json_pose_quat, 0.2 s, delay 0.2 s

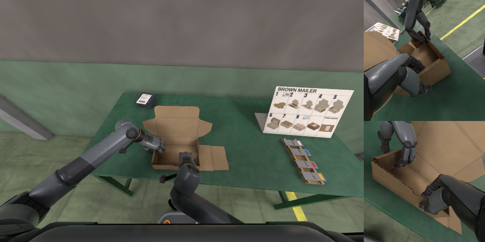R 357 -7 61, 3 0 -100, 100 -2 3, 0, tips 17 37 123, 24 50 124, 6 52 124, -13 51 121. L 435 145 51, 0 0 -100, 3 100 1, 28, tips 17 -25 123, 26 -69 124, 6 -69 125, -15 -69 121. Base. Head 0 49. Camera 127 -1 667, 66 0 -75, 0 -100 0
{"right": {"position": [0.357, -0.007, 0.061], "rotation": [0.009, 0.714, 0.700, 0.012], "gripper": 0.000, "thumb": [0.017, 0.037, 0.123], "index": [0.024, 0.050, 0.124], "middle": [0.006, 0.052, 0.124], "ring": [-0.013, 0.051, 0.121]}, "left": {"position": [0.435, 0.145, 0.051], "rotation": [0.002, 0.013, 1.000, 0.003], "gripper": 0.028, "thumb": [0.017, -0.025, 0.123], "index": [0.026, -0.069, 0.124], "middle": [0.006, -0.069, 0.125], "ring": [-0.015, -0.069, 0.121]}, "base": [0.000, 0.000, 0.000], "head": [-0.002, 0.852]}

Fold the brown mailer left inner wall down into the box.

{"right": {"position": [0.357, -0.006, 0.056], "rotation": [0.008, 0.714, 0.700, 0.008], "thumb": [0.023, 0.063, 0.111], "index": [0.022, 0.029, 0.112], "middle": [0.006, 0.049, 0.122], "ring": [-0.013, 0.049, 0.120]}, "left": {"position": [0.435, 0.144, 0.060], "rotation": [0.000, 0.016, 1.000, 0.001], "gripper": 0.020, "thumb": [0.017, -0.026, 0.124], "index": [0.025, -0.068, 0.125]}, "head": [-0.005, 0.854]}
